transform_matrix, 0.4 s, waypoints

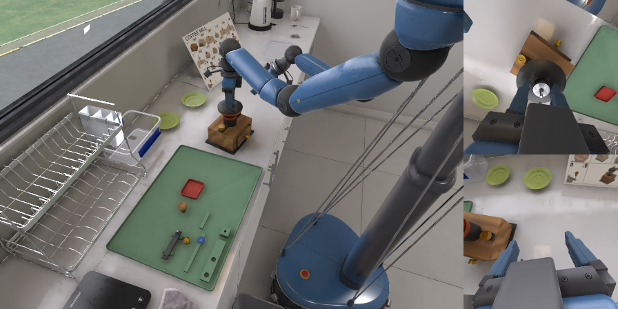R 621 -206 1002, 61 24 -75, 36 -93 0, 94. L 620 20 1046, 0 0 -100, -40 92 0, 43. Base. Camera 91 845 1737, 37 -59 -71, -84 -54 1
right matrix: 0.704 0.357 0.615 0.621 0.268 -0.934 0.235 -0.206 0.658 -0.001 -0.753 1.002; gripper: 0.094
left matrix: -0.916 -0.401 0.000 0.620 -0.401 0.916 -0.003 0.020 0.002 -0.003 -1.000 1.046; gripper: 0.043
base: 0.000 0.000 0.000

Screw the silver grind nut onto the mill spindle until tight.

right matrix: 0.707 0.345 0.618 0.621 0.259 -0.939 0.227 -0.206 0.658 0.000 -0.753 1.002
left matrix: -0.286 -0.958 0.003 0.620 -0.958 0.286 -0.003 0.021 0.002 -0.003 -1.000 1.047
